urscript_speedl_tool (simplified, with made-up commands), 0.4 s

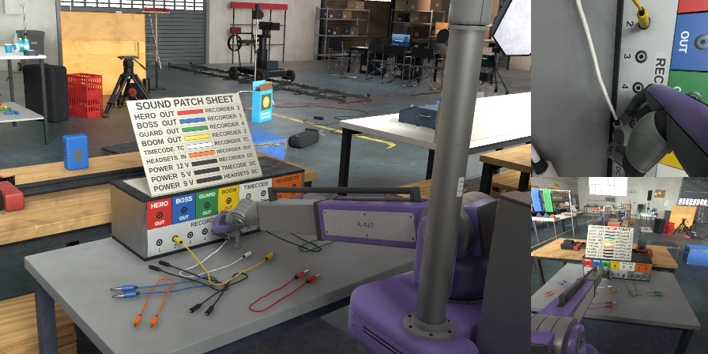R -86 716 1748, 28 68 68, -93 0 38, 0, tips 18 37 104, 19 58 104, 7 33 70, -8 29 65, -17 31 57. Base. Camera 751, 1 28 96, 100 -4 0

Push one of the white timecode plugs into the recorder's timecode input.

speedl(in_tool([-0.008, -0.002, -0.004, -0.31, 0.01, -0.30]), a=5)
rq_move(254)
set_thumb([-0.001, 0.004, -0.002])
set_index([0.001, -0.005, -0.001])
set_middle([0.000, 0.000, 0.000])
set_ring([0.000, 0.000, 0.000])
set_little([0.000, 0.000, 0.000])
set_base([0.000, 0.000, 0.000])
